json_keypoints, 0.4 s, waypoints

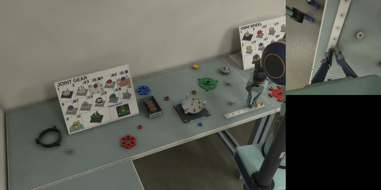R 512 -141 35, 1 0 -100, 72 69 0, 11. Base. Camera -590 662 1224, 73 -11 -67, -16 -99 -2
{"arm": {"points": [510.8, -140.3, 154.6, 500.5, -151.8, 34.6, 523.1, -130.0, 34.7]}, "base": [0.0, 0.0, 0.000]}

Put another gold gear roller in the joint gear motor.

{"arm": {"points": [511.0, -118.0, 218.9, 504.9, -125.5, 98.9, 519.3, -111.7, 98.9]}}
